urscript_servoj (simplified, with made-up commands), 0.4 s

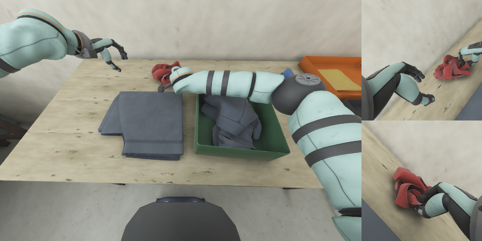R joints 100 32 -83 82 46 -72 109, 699 28 817, 37 9 -93, 92 8 37, 0, tips 13 35 103, 18 46 105, 4 46 104. L joints 89 81 -61 103 89 -51 55, 651 221 941, 20 -27 -94, -94 23 -26, 44, tips 13 -11 105, 18 -68 105, 4 -68 105. Torso joints 117. Base. Head 0 40. Camera 232 1 1205, 53 0 -85, 0 -100 0
right: servoj([1.7375, 0.5551, -1.4465, 1.4227, 0.8104, -1.2544, 1.9094])
right: rq_move(255)
right: set_thumb([0.013, 0.035, 0.103])
right: set_index([0.018, 0.046, 0.105])
right: set_middle([0.004, 0.046, 0.104])
left: servoj([1.5510, 1.4065, -1.0579, 1.7992, 1.5509, -0.8826, 0.9640])
left: rq_move(116)
left: set_thumb([0.013, -0.011, 0.105])
left: set_index([0.018, -0.068, 0.105])
left: set_middle([0.004, -0.068, 0.105])
set_torso([0.117])
set_base([0.000, 0.000, 0.0000])
set_head([-0.0002, 0.6988])

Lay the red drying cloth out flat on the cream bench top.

right: servoj([1.7439, 0.5624, -1.4406, 1.4306, 0.8223, -1.2608, 1.9037])
right: set_thumb([0.013, 0.041, 0.101])
right: set_index([0.018, 0.041, 0.102])
right: set_middle([0.004, 0.044, 0.104])
left: rq_move(115)
